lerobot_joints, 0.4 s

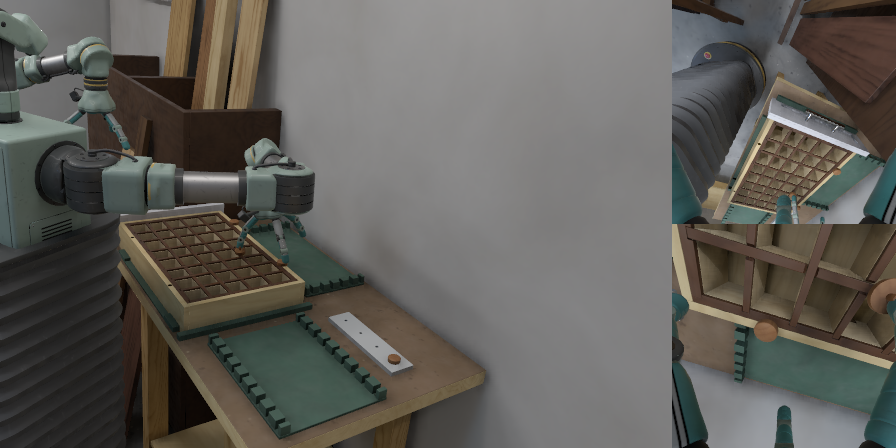R joints 93 59 -95 109 -137 113 148, 479 -365 102, 7 -19 -98, 71 70 -9, 142, tips 0 -95 138, 85 52 136, -82 48 139. L joints 101 43 -75 109 -127 138 43, 445 210 265, 0 -1 -100, 89 45 0, 142, tips 0 109 127, 95 -55 129, -95 -55 129. Torso joints 386. Base. Camera -692 -1046 715, 85 38 -37, 44 -89 11
{"right_j1.pos": 92.8, "right_j2.pos": 58.7, "right_j3.pos": -95.4, "right_j4.pos": 108.6, "right_j5.pos": -136.8, "right_j6.pos": 112.7, "right_j7.pos": 147.9, "right_grip.pos": 100, "right_thumb_x.pos": 0.0, "right_thumb_y.pos": -95.4, "right_thumb_z.pos": 137.9, "right_index_x.pos": 84.7, "right_index_y.pos": 52.4, "right_index_z.pos": 135.9, "right_middle_x.pos": -82.2, "right_middle_y.pos": 47.8, "right_middle_z.pos": 138.5, "left_j1.pos": 101.2, "left_j2.pos": 43.2, "left_j3.pos": -75.0, "left_j4.pos": 108.9, "left_j5.pos": -127.1, "left_j6.pos": 138.2, "left_j7.pos": 43.3, "left_grip.pos": 100, "left_thumb_x.pos": 0.0, "left_thumb_y.pos": 109.2, "left_thumb_z.pos": 127.0, "left_index_x.pos": 94.9, "left_index_y.pos": -54.9, "left_index_z.pos": 129.0, "left_middle_x.pos": -94.9, "left_middle_y.pos": -54.8, "left_middle_z.pos": 129.0, "t1.pos": 386.4, "forward.pos": 0.0, "left.pos": 0.0, "turn_left.pos": 0.0}

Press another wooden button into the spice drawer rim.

{"right_j1.pos": 92.7, "right_j2.pos": 58.9, "right_j3.pos": -95.3, "right_j4.pos": 108.6, "right_j5.pos": -136.7, "right_j6.pos": 112.7, "right_j7.pos": 147.7, "right_grip.pos": 100, "right_thumb_x.pos": 0.0, "right_thumb_y.pos": -95.4, "right_thumb_z.pos": 137.9, "right_index_x.pos": 79.4, "right_index_y.pos": 40.0, "right_index_z.pos": 141.6, "right_middle_x.pos": -81.6, "right_middle_y.pos": 47.7, "right_middle_z.pos": 138.6, "left_j1.pos": 101.2, "left_j2.pos": 43.1, "left_j3.pos": -75.0, "left_j4.pos": 108.9, "left_j5.pos": -127.1, "left_j6.pos": 138.3, "left_j7.pos": 43.3, "left_grip.pos": 100, "left_thumb_x.pos": 0.0, "left_thumb_y.pos": 109.3, "left_thumb_z.pos": 126.9, "left_index_x.pos": 95.7, "left_index_y.pos": -55.5, "left_index_z.pos": 128.0, "left_middle_x.pos": -95.7, "left_middle_y.pos": -55.4, "left_middle_z.pos": 128.0, "t1.pos": 386.3, "forward.pos": 0.0, "left.pos": 0.0, "turn_left.pos": 0.0}
